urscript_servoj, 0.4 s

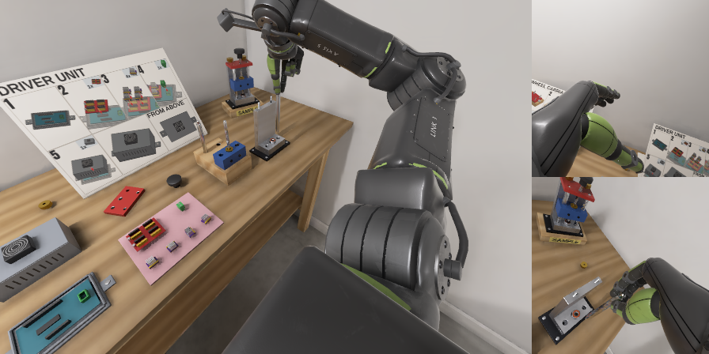R joints 146 78 -120 107 -118 108 -102, 409 -515 218, 5 -10 -99, 43 -90 11, 0, tips 15 40 124, 24 57 126, 6 51 124, -10 43 56, -22 42 50. L joints 104 56 -34 126 66 -93 106, 397 192 466, 65 -64 -41, -76 -54 -37, 96, tips 15 12 123, 21 -106 124, 4 -106 125, -13 -107 122, -28 -104 102. Torso joints 330. Base. Head -50 45. Camera 73 -63 441, 45 -54 -71, -76 -64 0
servoj([2.5520, 1.3553, -2.1007, 1.8697, -2.0544, 1.8781, -1.7717]) # right
rq_move(255) # right
set_thumb([0.015, 0.040, 0.124]) # right
set_index([0.024, 0.057, 0.126]) # right
set_middle([0.006, 0.051, 0.124]) # right
set_ring([-0.010, 0.043, 0.056]) # right
set_little([-0.022, 0.042, 0.050]) # right
servoj([1.8184, 0.9826, -0.5892, 2.2074, 1.1545, -1.6232, 1.8461]) # left
rq_move(0) # left
set_thumb([0.015, 0.012, 0.123]) # left
set_index([0.021, -0.106, 0.124]) # left
set_middle([0.004, -0.106, 0.125]) # left
set_ring([-0.013, -0.107, 0.122]) # left
set_little([-0.028, -0.104, 0.102]) # left
set_torso([0.330])
set_base([0.000, 0.000, 0.0000])
set_head([-0.8706, 0.7870])

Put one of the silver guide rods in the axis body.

servoj([2.4812, 1.3984, -2.1296, 1.8060, -2.1330, 1.7802, -1.7895]) # right
set_thumb([0.018, 0.055, 0.118]) # right
set_index([0.021, 0.042, 0.120]) # right
set_middle([0.007, 0.050, 0.124]) # right
set_ring([-0.011, 0.043, 0.056]) # right
set_base([0.000, 0.000, -0.0002])
